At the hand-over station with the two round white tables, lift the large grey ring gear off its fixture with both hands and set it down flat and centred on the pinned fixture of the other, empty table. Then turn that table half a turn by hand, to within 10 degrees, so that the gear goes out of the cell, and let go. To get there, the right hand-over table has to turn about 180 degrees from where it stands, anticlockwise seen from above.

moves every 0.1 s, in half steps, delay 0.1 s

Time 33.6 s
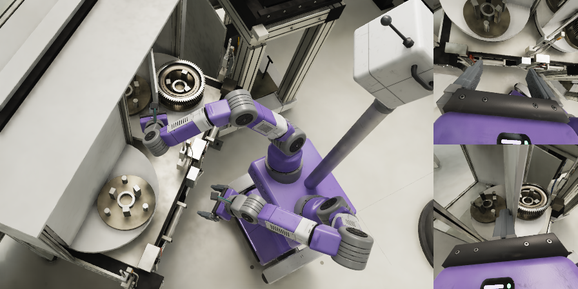C564 R475821443487545588597488521000e549765412 L528831355446577534543491590094e622758302

R549500512496506499500
R551500516496506499500
R554500518495506497500
R556500519493508497500
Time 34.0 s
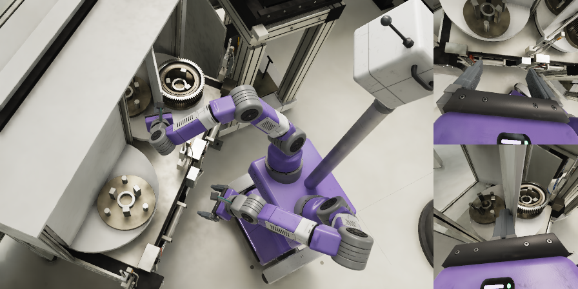C564 R480821444484546587597489523000e553762415 L528831355446577534543491590094e622758302

R560500523493508497500
R563500526495508495500
R504496501500500500500
hold
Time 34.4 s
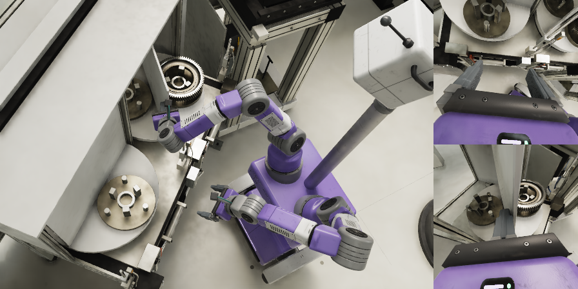C564 R483821445482546587597491524000e556759417 L529831355446577534543491590094e622758302

R493498495
hold
R502500500
hold
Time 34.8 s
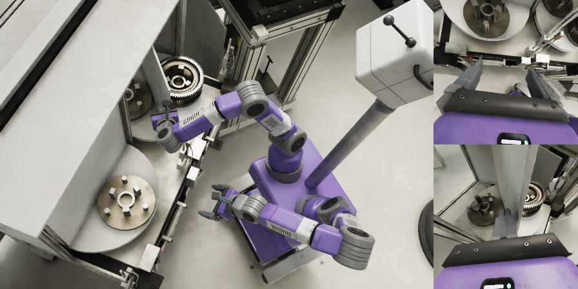C564 R483821444483547587597491524000e556760417 L529831355446577534544491590094e622758302

R508502497500502500500
R519502493500506502500
R521500494500506502500
R514500500500504498500
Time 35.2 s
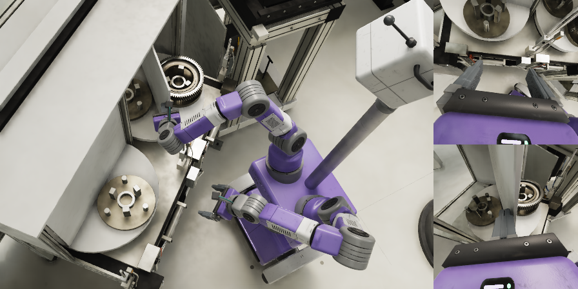C564 R485821443485547587597492521000e556759417 L529831355446577534543491590094e622758302

R511500502
R513500504500504498500
R515500506
R517500505499506496500
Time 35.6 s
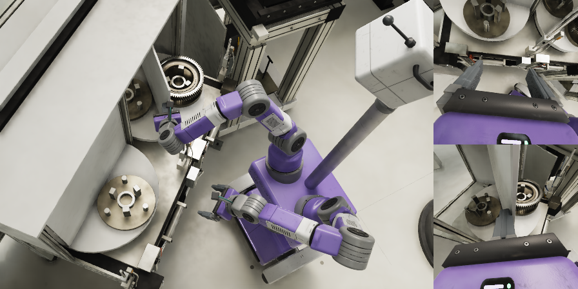C564 R486821443485547587597492522000e557759417 L528831355446577534543491590094e622758302

R519500507
R522500509500506498500
R524500510
R526500510500508498500
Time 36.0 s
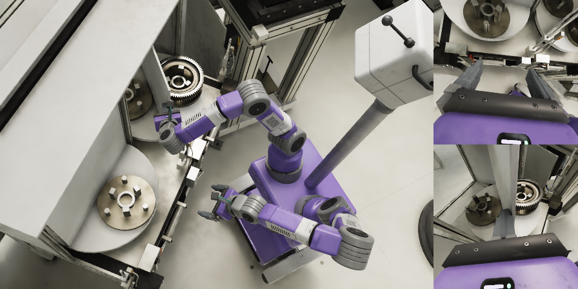C564 R486821443484547587597492522000e557758418 L528831355446577534543491590094e622758302

R530500511
R533500515
R537500516
R541500518499512496500
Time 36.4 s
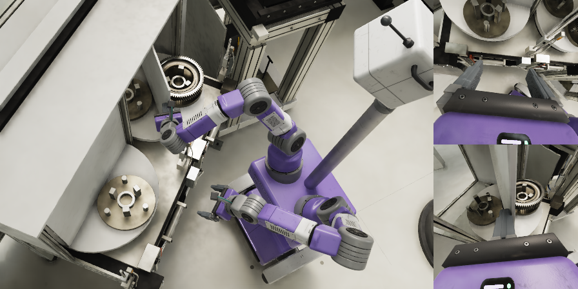C564 R486821443482547586597494524000e559757419 L528831355446577534543491590094e622758302

R546500521
R508496501500500500500
hold
hold
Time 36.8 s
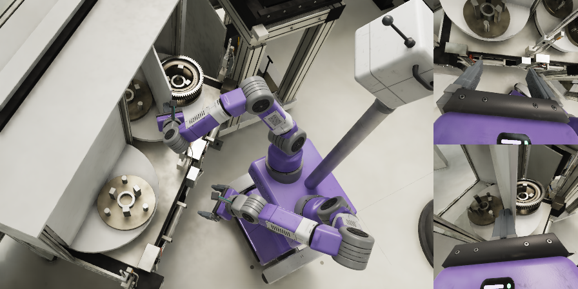C564 R487820443479548586596495526000e559757419 L529831355446577534544491590094e622758302

R502500502
hold
hold
R509500505500506500500
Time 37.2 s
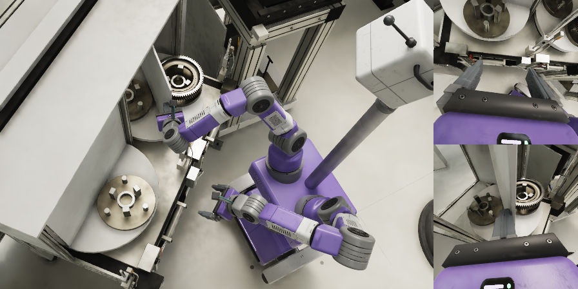C564 R487820443481548586597494525000e559757419 L529831355446577534543491590094e622758302

R520498511500510500500
R525500514
R525500514502508498500
hold
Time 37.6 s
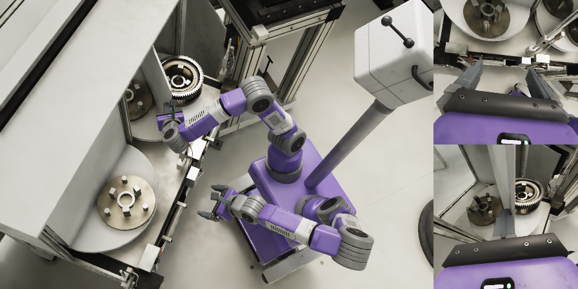C564 R487820443481548586597494525000e560757419 L528831355446577534543491590094e622758302

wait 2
R527500516500512498500
hold
R529500518
R529500518502512498500
hold
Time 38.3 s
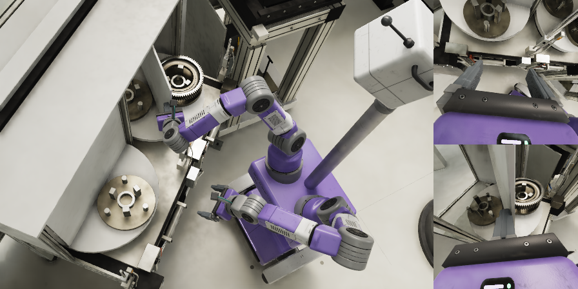C564 R487820443481548586597495525000e560757420 L528831355446577534543491590094e622758302

hold
R529500518502514498500
R532500519
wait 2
R534500521502516498500
R536500520
hold
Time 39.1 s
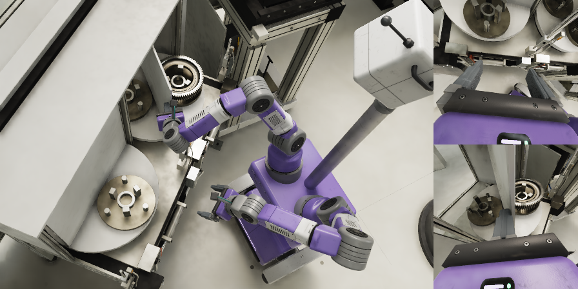C564 R487820444481548586597495524000e560757420 L528831355446577534543491590094e622758302

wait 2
R532498519
hold
R530500521500514498500
hold
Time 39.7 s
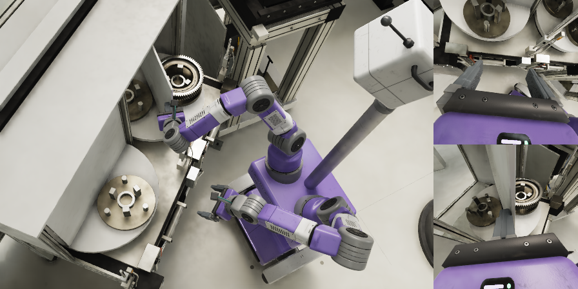C564 R488820444482548586597495524000e560756420 L528831355446577534543491590094e622758302

R532502523
R532504525500516498500
R535504527
R535506529
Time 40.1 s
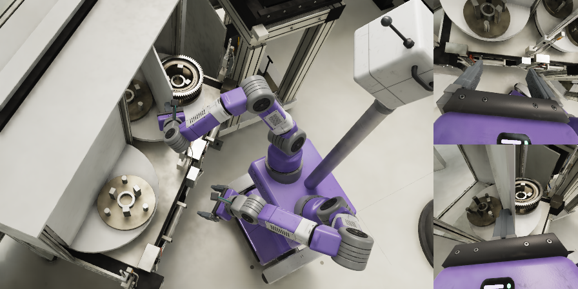C564 R488820444482548586597495523000e560756420 L528831355446577534543491590094e622758302

R537506530501516496500
R537506530
R538506532501518496500
R538506532501518496500
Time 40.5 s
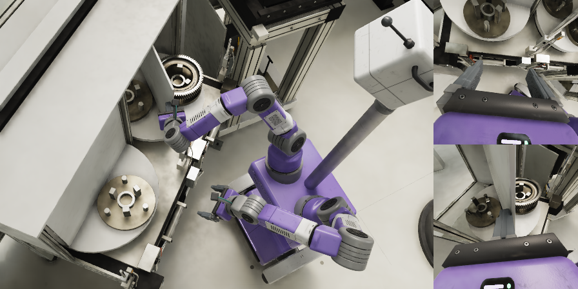C564 R489820445483548586597495522000e560756420 L528831355446577534543491590094e622758302

R540506534
R540506536501516496500
R543506538503518493500
R543506538
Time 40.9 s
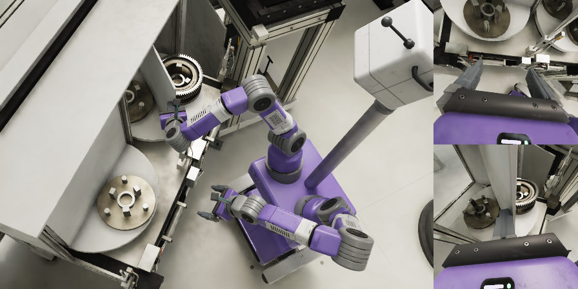C564 R491820445485547587598493521000e561756421 L528831355446577534543491590094e622758302

R545506539501518496500
R545508541501518496500
R546508543503518493500
R548508545
